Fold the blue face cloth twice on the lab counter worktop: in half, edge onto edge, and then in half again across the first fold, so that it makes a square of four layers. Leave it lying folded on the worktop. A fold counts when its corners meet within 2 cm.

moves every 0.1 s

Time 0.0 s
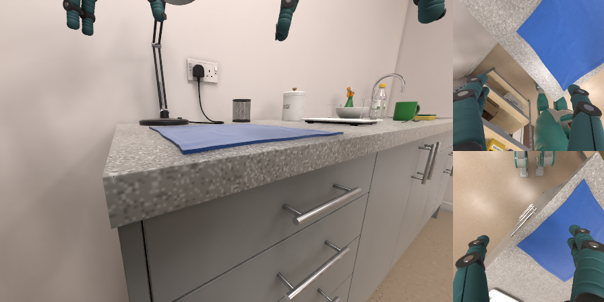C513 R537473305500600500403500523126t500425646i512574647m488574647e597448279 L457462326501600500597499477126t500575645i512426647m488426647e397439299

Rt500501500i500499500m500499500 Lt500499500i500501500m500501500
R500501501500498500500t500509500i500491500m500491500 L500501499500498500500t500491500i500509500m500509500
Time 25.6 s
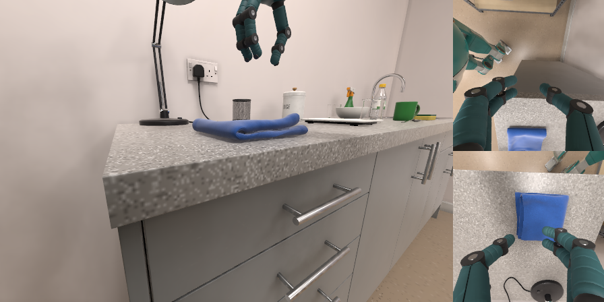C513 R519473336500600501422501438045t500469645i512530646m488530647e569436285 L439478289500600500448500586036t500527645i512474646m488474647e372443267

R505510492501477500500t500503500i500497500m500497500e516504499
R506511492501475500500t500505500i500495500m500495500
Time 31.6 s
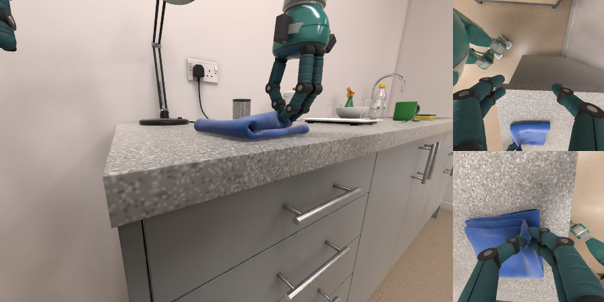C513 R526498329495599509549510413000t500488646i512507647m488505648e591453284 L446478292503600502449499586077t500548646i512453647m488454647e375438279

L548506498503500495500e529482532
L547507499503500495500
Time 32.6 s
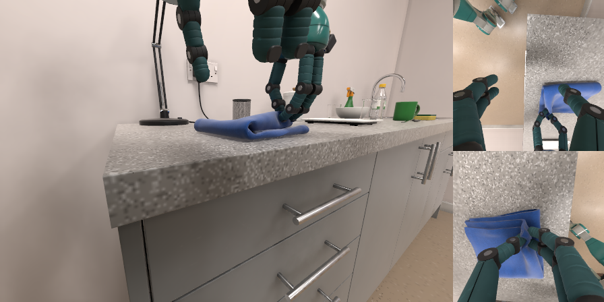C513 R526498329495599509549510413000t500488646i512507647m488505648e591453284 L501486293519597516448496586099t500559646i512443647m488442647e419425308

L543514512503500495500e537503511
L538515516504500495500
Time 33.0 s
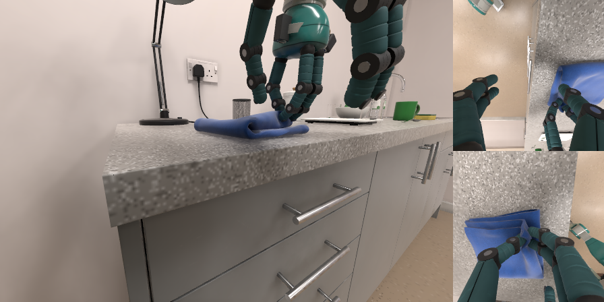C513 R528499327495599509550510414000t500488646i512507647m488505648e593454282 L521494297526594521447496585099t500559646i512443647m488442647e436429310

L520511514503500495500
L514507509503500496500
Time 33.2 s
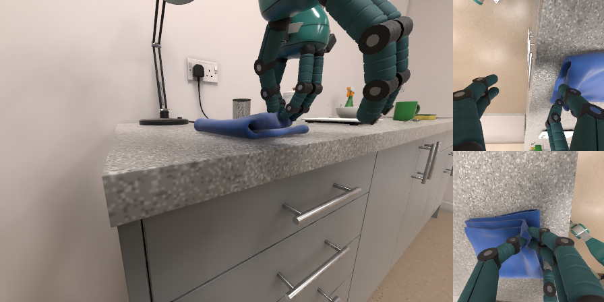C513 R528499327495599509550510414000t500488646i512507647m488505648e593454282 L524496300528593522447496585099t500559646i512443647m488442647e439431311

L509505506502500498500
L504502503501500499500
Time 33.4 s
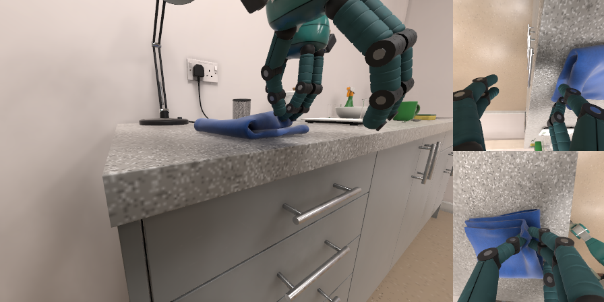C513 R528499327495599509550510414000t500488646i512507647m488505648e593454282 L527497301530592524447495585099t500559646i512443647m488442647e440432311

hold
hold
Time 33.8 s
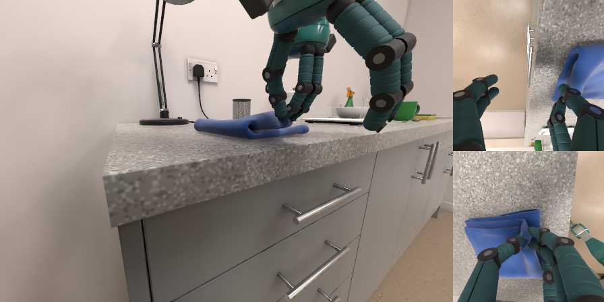C513 R526498328495599509549510413000t500488646i512507647m488505648e591453284 L526497304531592524448495585099t500559646i512443647m488442647e439431315

L501515504
L501514504
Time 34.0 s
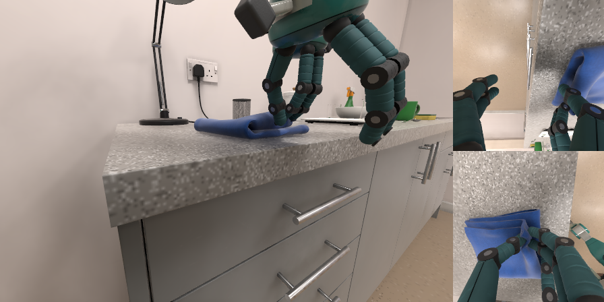C513 R528499327495599509550510414000t500488646i512507647m488505648e593454282 L528502303530592525447495584099t500559646i512443647m488442647e441435313

L500511503
L500506502
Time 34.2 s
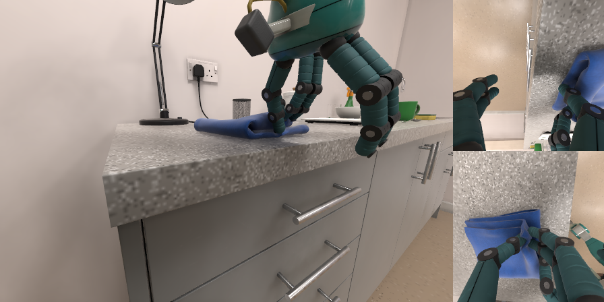C513 R528499327495599509550510414000t500488646i512507647m488505648e593454282 L528504304530592525447495584099t500559646i512443647m488442647e441436313

L500503501
hold
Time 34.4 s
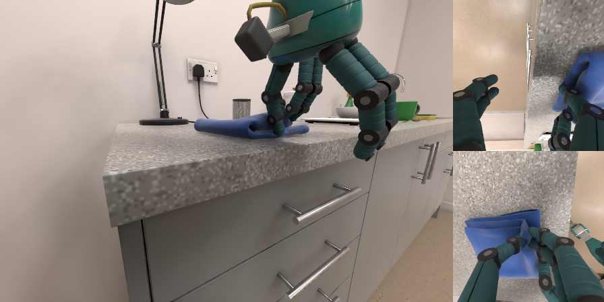C513 R528499327495599509550510414000t500488646i512507647m488505648e593454282 L528505304531592525447495584100t500559646i512443647m488442647e442436314

hold
L500501500
L499502501
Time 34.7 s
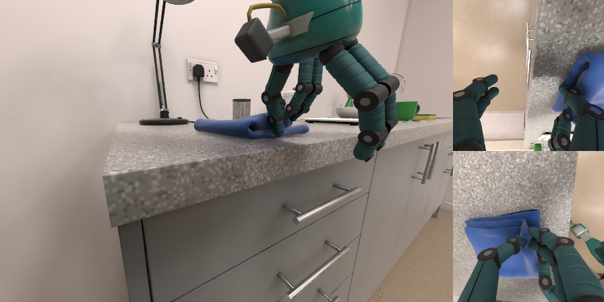C513 R528499327495599509550510414000t500488646i512507647m488505648e593454282 L528505304530592525447495584100t500559646i512443647m488442647e442437314

R502500501
R504500502
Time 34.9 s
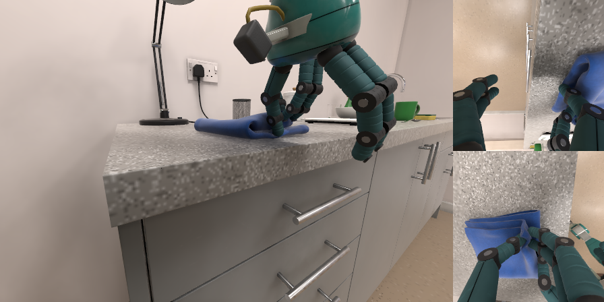C513 R526498329495599509549510413000t500488646i512507647m488505648e591453284 L526504306531592525448495585100t500559646i512443647m488442647e439436317

R505500503
R504500503
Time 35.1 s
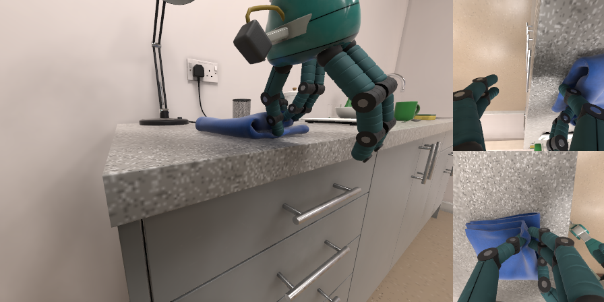C513 R529499327495599509550510414000t500488646i512507647m488505648e594454282 L528505304530592525447495584100t500559646i512443647m488442647e441437314

R504500502
R503500502
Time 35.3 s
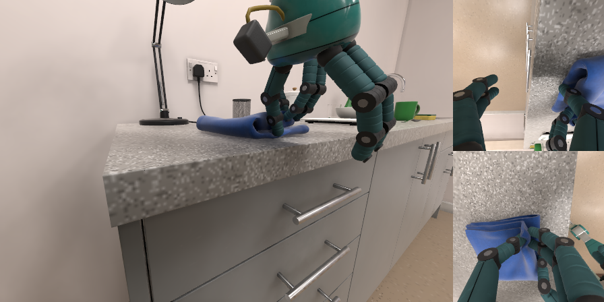C513 R528498330495599509549510413000t500488646i512507647m488505648e592453283 L526504306531592525448495585100t500559646i512443647m488442647e439436317

R502500502
hold
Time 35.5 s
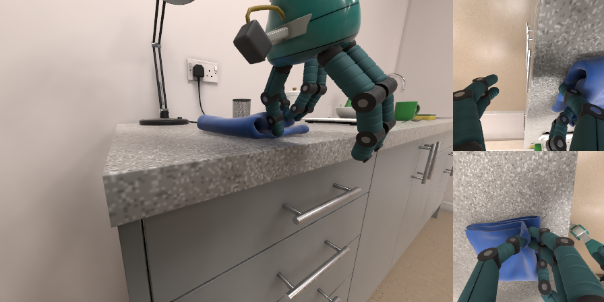C513 R530499328495599509550510414000t500488646i512507647m488505648e594454282 L528505304530592525447495584100t500559646i512443647m488442647e441437314

R500500500
hold
Ri500490495m500490495
R500503500t500507496i500496497m500496497
R500505500t500495499i500508499m500509499 L500501500
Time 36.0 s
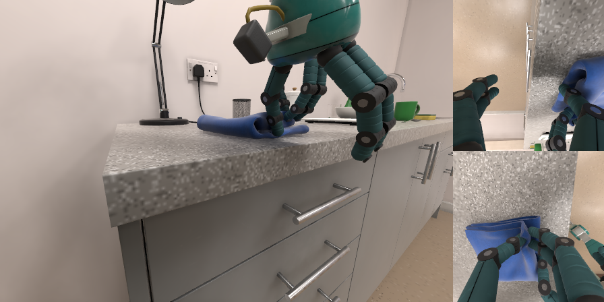C513 R530500328495599509550510414001t500489646i512507647m488506648e594454282 L528505304530592525447495584100t500559646i512443647m488442647e441437314

R501504499t500487499i500516499m500517499 L501498499e501495498
R501501498t500485500i500518500m500519500 L501494497
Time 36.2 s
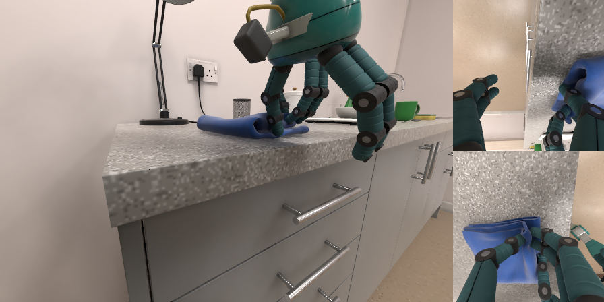C513 R531501328495599509550510414010t500485645i512512646m488512647e595455282 L528505304530592525447495584100t500559646i512443647m488442647e442436313

R502500497i500513500m500514500 L500488494
R502500497t500495500i500506500m500507500 L497483492
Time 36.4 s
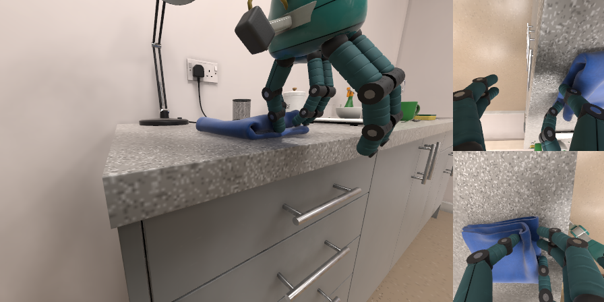C513 R531501327495599509550510414031t500475645i512523647m488523647e595455281 L528503303530592525447495584100t500559646i512443647m488442647e442434313

R502500497t500499500m500502500 L493482491
R501500497 L488484490
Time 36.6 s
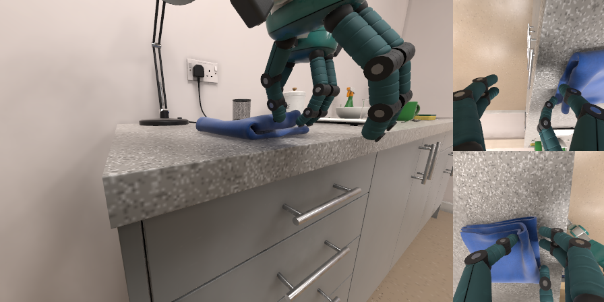C513 R531501327495599509550511414034t500474645i512525646m488525647e596455281 L527500301531592525447495584100t500559646i512443647m488442647e440432311

R501500497 L486485489
R502500497 L485486490
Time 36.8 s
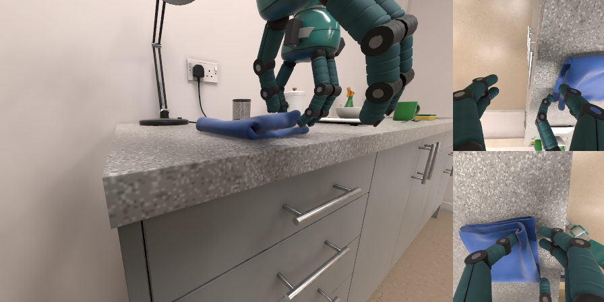C513 R531501326495599509550511414034t500474646i512525646m488525647e596455281 L524496299531592525447495584100t500559646i512443647m488442647e437430310

R502500497 L487488491
R502500497 L488490493
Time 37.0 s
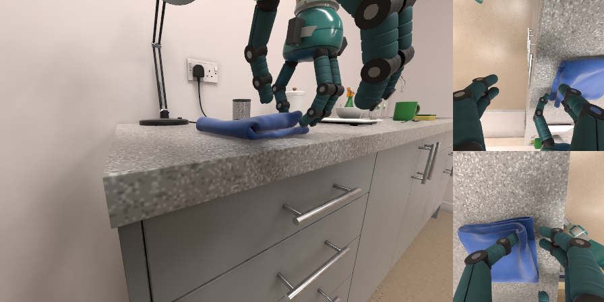C513 R532501325495599509550511414034t500474646i512525646m488525647e597455280 L521492296531592525447495585100t500559646i512443647m488442647e434428309

L492493495
L495496496
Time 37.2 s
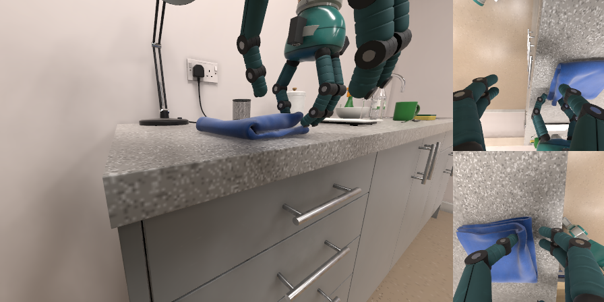C513 R532501325495599509550511414034t500474646i512525646m488525647e598455280 L519491295531592525447495585100t500559646i512443647m488442647e432428308

hold
hold
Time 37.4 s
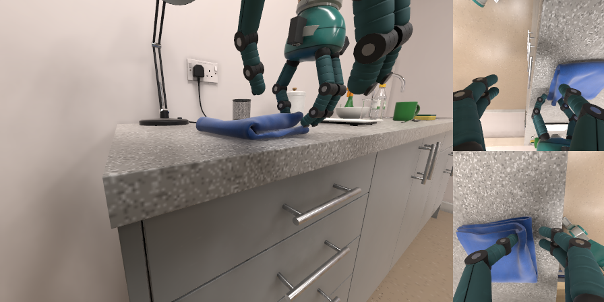C513 R532501325495599509550510414034t500474646i512525646m488525647e598455280 L518490294531592525447495585100t500559646i512443647m488442647e432427308

hold
R501499498 L498498499
R503497495 L496495498
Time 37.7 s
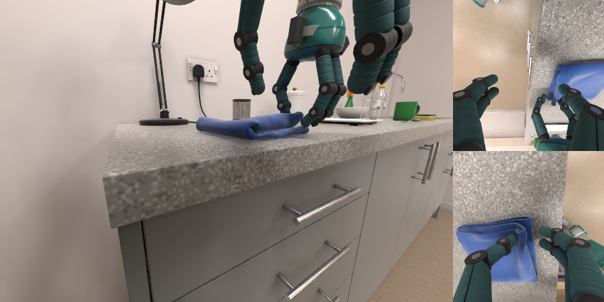C513 R532501325495599509550510414034t500474646i512525646m488525647e598455280 L518490294531592524447495585100t500559646i512443647m488442647e431427308

R505497493 L493492496
R506498493 L490490494
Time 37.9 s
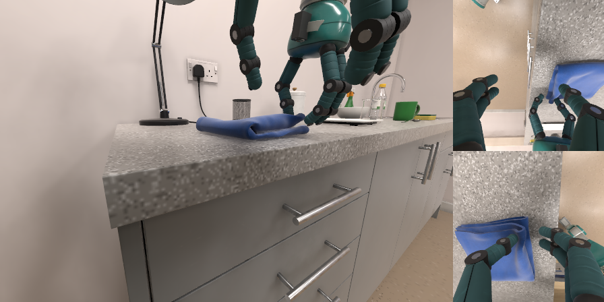C513 R534500323495599509550511414034t500474646i512525646m488525647e599454279 L516488293531592525447495585100t500559646i512443647m488442647e430426307

R506499492 L489488494
R505499492 L489488494
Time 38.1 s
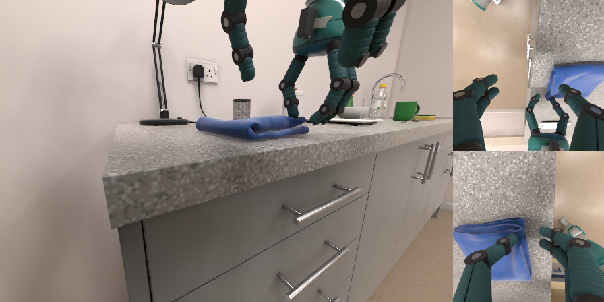C513 R535500321495599509550511414034t500474646i512525646m488525647e601454278 L514486292531592524447495585100t500559646i512443647m488442647e427425306

R506497492 L488488494e488492491
R506493492 L488488494
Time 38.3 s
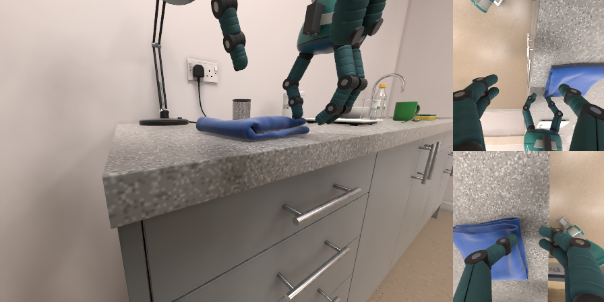C513 R536499320495599509550510414034t500474646i512525646m488525647e602454277 L511483291531592525447495585100t500559646i512443647m488442647e424424304

R504485493e504489495 L489488494
R502477496e500485497 L489489494
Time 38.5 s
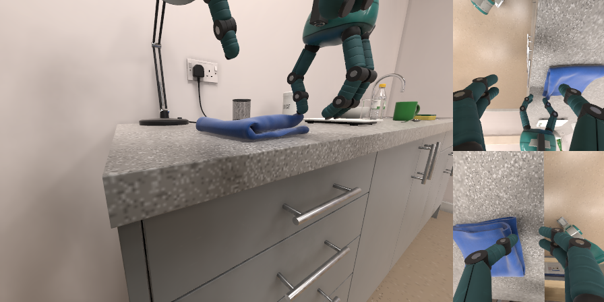C513 R537496318495599509550511414034t500474646i512525646m488525647e603452276 L509480289531592524447495585100t500559646i512443647m488442647e421422303

R501470498e497484497 L490490495
R500467499 L493492496
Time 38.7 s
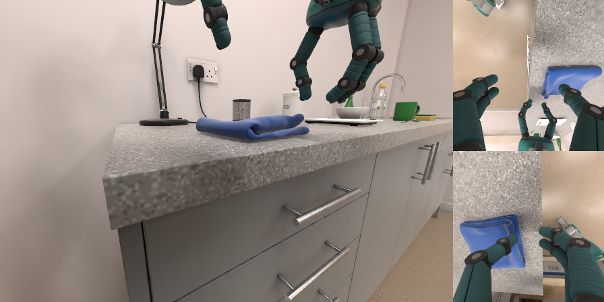C513 R537490317495599509550511414034t500474646i512525646m488525647e603449275 L506478288531592525447495585100t500559646i512443647m488442647e419422301

R500472500 L496495497
R500479500 L498497499
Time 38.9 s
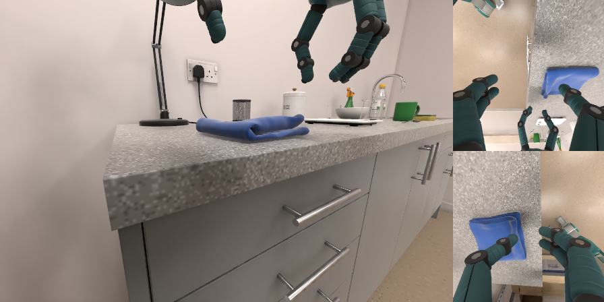C513 R537484317495599509550511414034t500474646i512525646m488525647e602446275 L505477287531592524447495585100t500559646i512443647m488442647e418421300

R500488500 L499499500
hold
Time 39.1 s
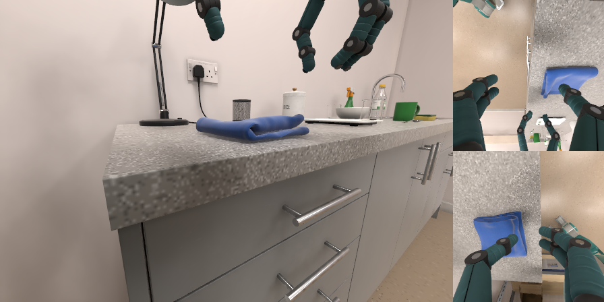C513 R537481317495599509550510414034t500474646i512525646m488525647e601445275 L505477287531592524447495585100t500559646i512443647m488442647e418421300

hold
L500500500
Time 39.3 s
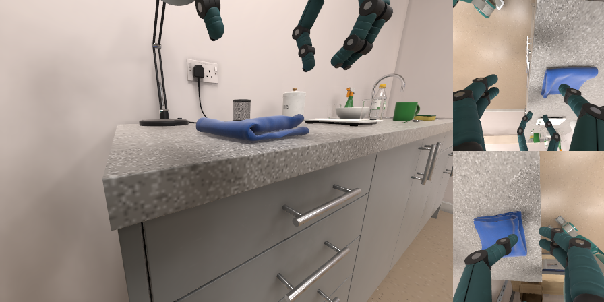C513 R537480317495599509550510414034t500474646i512525646m488525647e601445275 L505477287531592524447495585100t500559646i512443647m488442647e418421300

hold
hold
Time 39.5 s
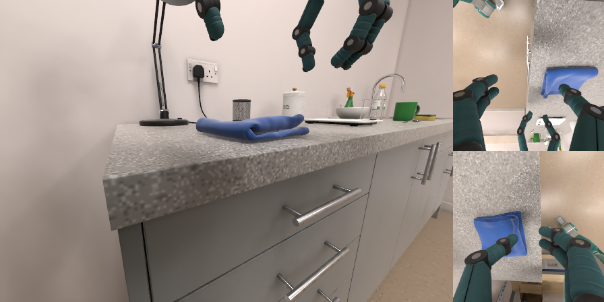C513 R537480317495599509550510414034t500474646i512525646m488525647e601445275 L505477287531592524447495585100t500559646i512443647m488442647e418421300

hold
hold
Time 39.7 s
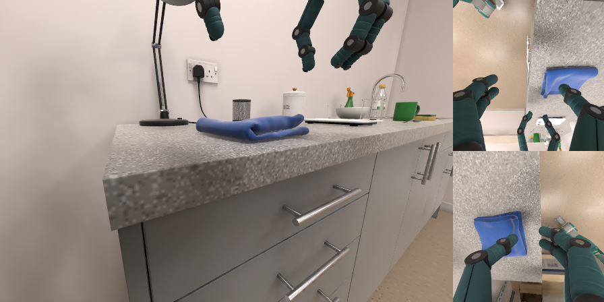C513 R537480317495599509550510414034t500474646i512525646m488525647e601445275 L505477287531592524447495585100t500559646i512443647m488442647e418421300

hold
hold
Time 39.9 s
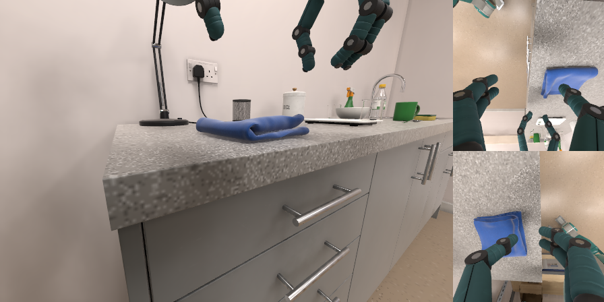C513 R537480317495599509550510414034t500474646i512525646m488525647e601445275 L505477287531592524447495585100t500559646i512443647m488442647e418421300

done
